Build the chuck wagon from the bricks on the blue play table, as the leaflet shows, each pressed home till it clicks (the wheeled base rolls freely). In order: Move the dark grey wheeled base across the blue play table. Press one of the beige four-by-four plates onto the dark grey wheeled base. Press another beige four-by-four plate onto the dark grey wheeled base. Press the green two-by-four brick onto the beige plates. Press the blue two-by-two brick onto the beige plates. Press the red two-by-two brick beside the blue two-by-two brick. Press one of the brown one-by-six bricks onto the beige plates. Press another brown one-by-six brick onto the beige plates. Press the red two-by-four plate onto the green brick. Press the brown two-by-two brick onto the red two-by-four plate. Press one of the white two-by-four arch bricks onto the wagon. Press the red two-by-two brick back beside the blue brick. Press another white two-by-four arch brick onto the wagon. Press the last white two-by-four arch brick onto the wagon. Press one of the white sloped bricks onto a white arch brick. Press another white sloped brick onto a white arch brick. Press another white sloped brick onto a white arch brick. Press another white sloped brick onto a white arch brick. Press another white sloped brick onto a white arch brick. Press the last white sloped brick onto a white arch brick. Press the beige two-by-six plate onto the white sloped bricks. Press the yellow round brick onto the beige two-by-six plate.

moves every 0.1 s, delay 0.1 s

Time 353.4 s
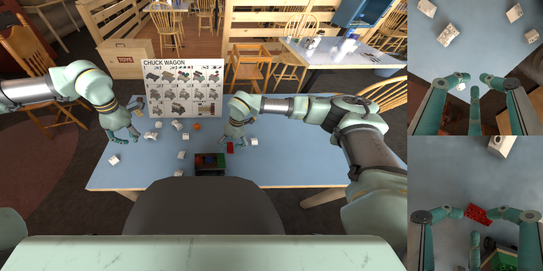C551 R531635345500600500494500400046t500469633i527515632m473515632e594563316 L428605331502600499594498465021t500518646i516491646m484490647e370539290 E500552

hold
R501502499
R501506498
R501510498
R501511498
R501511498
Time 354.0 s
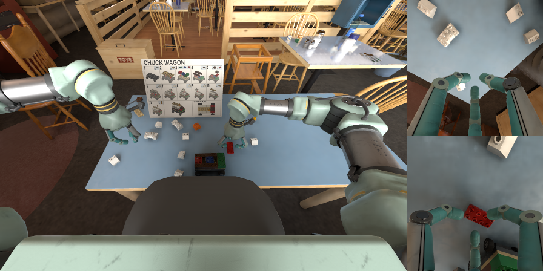C551 R531636345500600500494500400046t500469633i527515632m473515632e594564316 L428605331502600499594498465021t500518646i516491646m484490647e370539290 E500552

R501510498
R501507499
hold
hold
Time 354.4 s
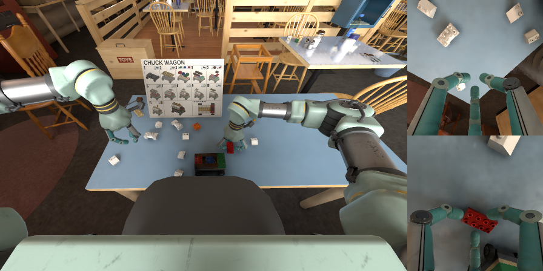C551 R531640345500600500494500400046t500469633i527515632m473515632e594566316 L428605331502600499594498465021t500518646i516491646m484490647e370539290 E500552

hold
hold
R499500499
R499501500
hold
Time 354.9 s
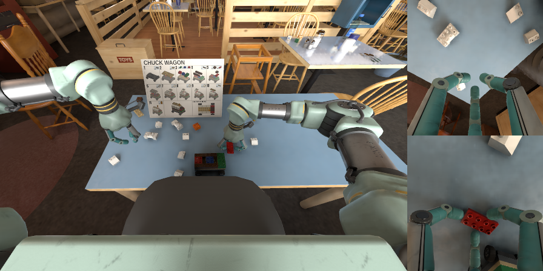C551 R531640345500600500494500400046t500469633i527515632m473515632e594567316 L428605331502600499594498465021t500518646i516491646m484490647e370539290 E500552

hold
hold
R500499499
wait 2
Rt500507500i493496500m507496500
Rt500511500i490495500m510495500
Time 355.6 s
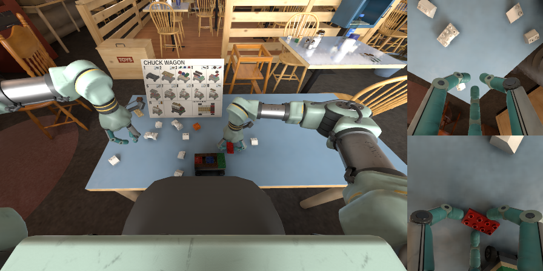C551 R531641345500600500494500400046t500469633i527515632m473515632e593567316 L428605331502600499594498465021t500518646i516491646m484490647e370539290 E500552

Rt500506500i494497500m506497500
Rt500499500i499500500m501500500
Rt500500498i496498497m503498497
Rt500502498i495497497m505497497
Rm505498497
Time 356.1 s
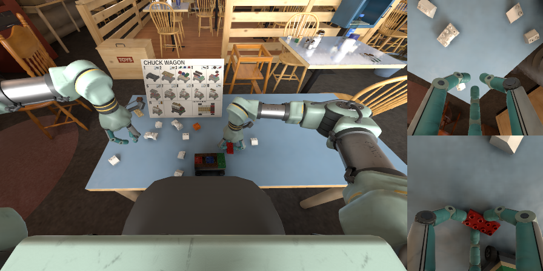C551 R531641345500600500494500400035t500475632i522512633m478512633e593567316 L428605331502600499594498465021t500518646i516491646m484490647e370539290 E500552

Ri495498497
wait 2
R500498500
hold
R500497500
R501496499
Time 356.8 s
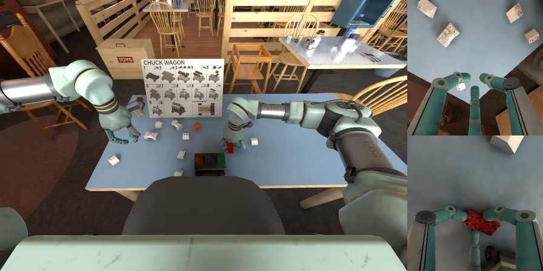C551 R531641345500600500494500400034t500475632i522512632m478512632e593567316 L428605331502600499594498465021t500518646i516491646m484490647e370539290 E500552

R501495499
R501493499
R500492499i494499498
R500490498
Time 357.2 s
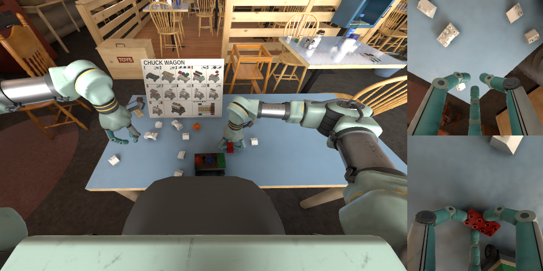C551 R531640345500600500494500400034t500476632i522512632m478512632e593566316 L428605331502600499594498465021t500518646i516491646m484490647e370539290 E500552

R500489498
R500488499m506499497
Rt500501500i494499497
hold
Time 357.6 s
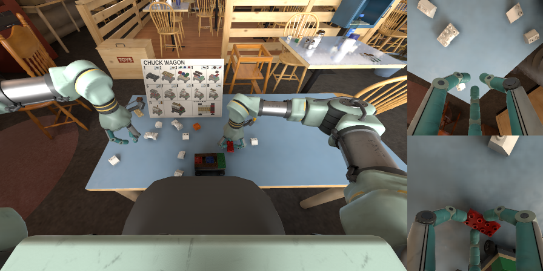C551 R531637345500600500494500400034t500476632i522512633m478512632e594565316 L428605331502600499594498465021t500518646i516491646m484490647e370539290 E500552

R501497499
hold
hold
hold
R500494499
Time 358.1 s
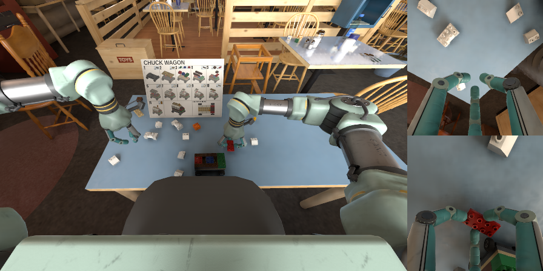C551 R531636345500600500494500400034t500476632i522512633m478512632e594564317 L428605331502600499594498465021t500518646i516491646m484490647e370539290 E500552

R500489499501499500500
R500481499
R500474499502498499500
R498469495502498499500
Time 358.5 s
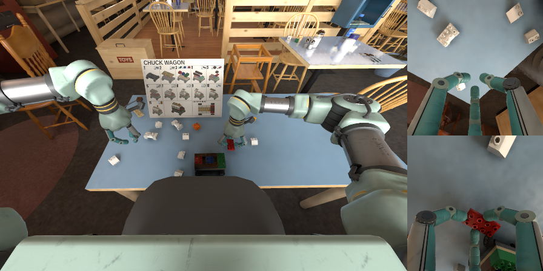C551 R531632345500600500495501400034t500476632i522512633m478512632e594562317 L428605331502600499594498465021t500518646i516491646m484490647e370539290 E500552

R495468490502498500500
R491474481502498500500
R486482474502497500500t500500499
R483489469502497500500
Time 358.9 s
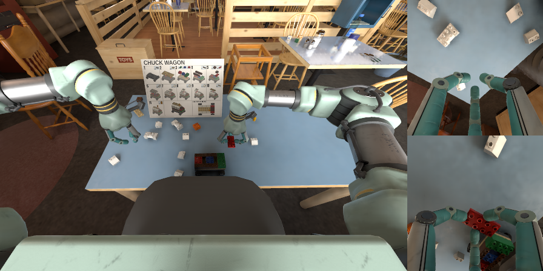C551 R529624342501600503497503400034t500476632i522512633m478512632e595557317 L428605331502600499594498465021t500518646i516491646m484490647e370539290 E500552

R482494468502497500500i494500497
R481497467502497500500t500502499i495498498m505498498
R481498466502497500500
R481500467
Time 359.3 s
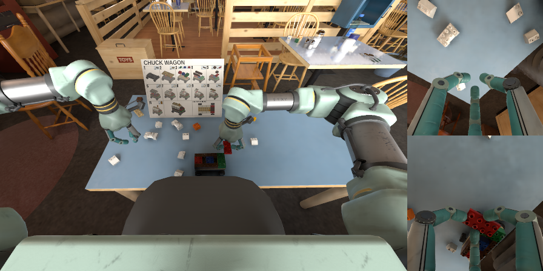C551 R523622332501600505500505400034t500476632i522512632m478512632e592556318 L428605331502600499594498465021t500518646i516491646m484490647e370539290 E500552

R483501469502498500500
R487504476
R492506484
R496505491
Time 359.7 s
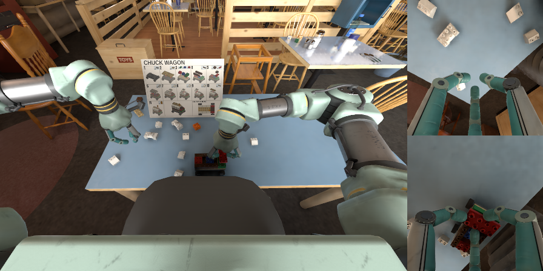C551 R518623324501600507502507400034t500476632i522512633m478512632e587557320 L428605331502600499594498465021t500518646i516491646m484490647e370539290 E500552

hold
hold
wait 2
R501500499500499501500
hold
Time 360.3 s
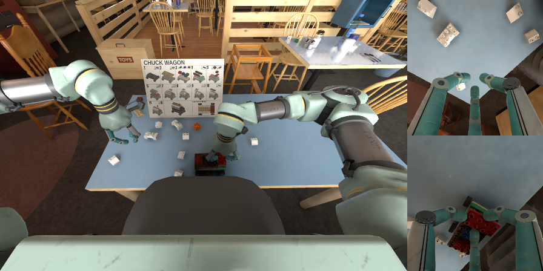C551 R517624322501600507503507400034t500476632i522512633m478512632e586559321 L428605331502600499594498465021t500518646i516491646m484490647e370539290 E500552

R501501499499499501500
R501501499499499501500
hold
R501500499499500501500
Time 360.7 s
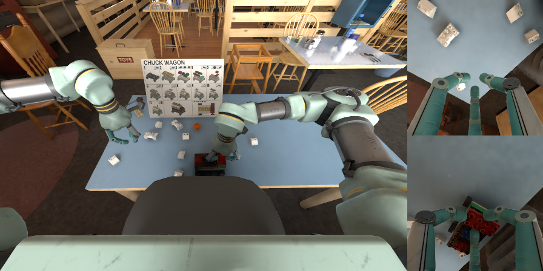C551 R517624322500600507504507400034t500476632i522512633m478512632e587559320 L428605331502600499594498465021t500518646i516491646m484490647e370539290 E500552

hold
hold
R501499499
hold
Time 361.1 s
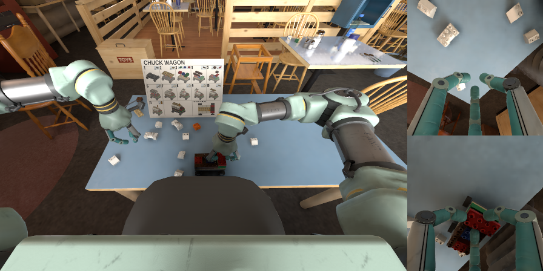C551 R517625322499600506504506400034t500476632i522512633m478512632e587560320 L428605331502600499594498465021t500518646i516491646m484490647e370539290 E500552

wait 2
R501500499
hold
R501500498
R501500498
hold
R501500499
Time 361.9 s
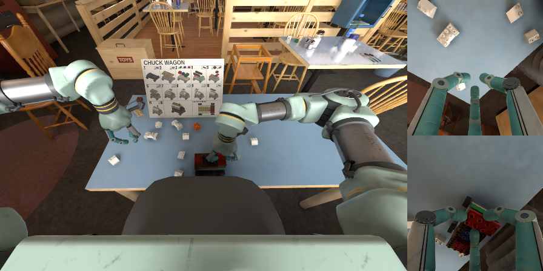C551 R517625322499600506504506400034t500476632i522512633m478512632e587560320 L428605331502600499594498465021t500518646i516491646m484490647e370539290 E500552

R501500499
hold
R501500499t500501500
R501501499
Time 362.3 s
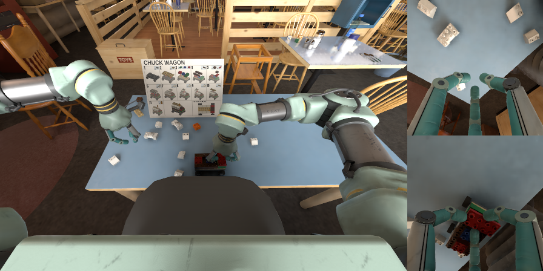C551 R517625322499600506504506400034t500476632i522512633m478512632e587560320 L428605331502600499594498465021t500518646i516491646m484490647e370539290 E500552

hold
R501499499
Rm505499498
hold
hold
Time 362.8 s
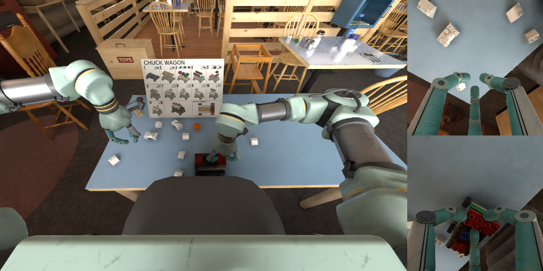C551 R517625322499600506504506400034t500476632i522511632m478511632e588560320 L428605331502600499594498465021t500518646i516491646m484490647e370539290 E500552

hold
Ri495499497
hold
hold
R500498500
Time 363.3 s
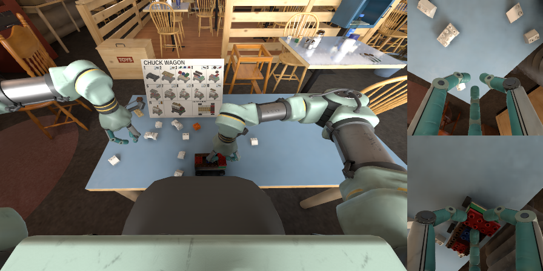C551 R517625322499600506504506400034t500476632i522511632m478511632e588560320 L428605331502600499594498465021t500518646i516491646m484490647e370539290 E500552

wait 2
R501499499i495499498
hold
R501500499
hold
